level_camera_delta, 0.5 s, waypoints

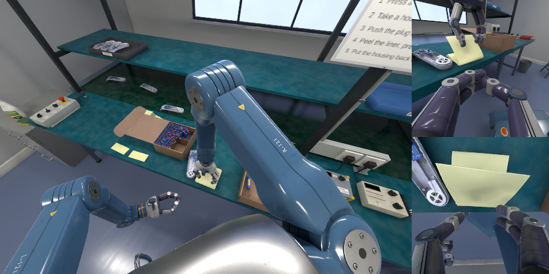R 7 724 322, 1 100 -8, 96 -3 -29, 56, tips 0 -37 145, 12 36 147, -12 36 146. L -129 765 231, 91 18 37, 37 0 -93, 0, tips 0 5 141, 12 1 144, -12 1 144. Camera 1551, 1 77 63, 100 -1 0

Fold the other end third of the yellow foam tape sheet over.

R499540502502500499502t500499500i500501500m500501500 L500500500500500500500t500507503i500495502m500495502
